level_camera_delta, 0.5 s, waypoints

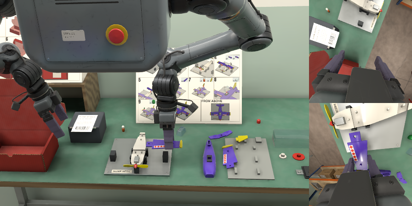R 5 850 1189, 1 98 -17, 9 17 98, 42. L -349 755 1181, 34 94 3, 8 0 -100, 94. Base. Camera 1737, -3 50 86, 100 5 0

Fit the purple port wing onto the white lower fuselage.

R474522508498499500484 L500499500500500500500 B500500500
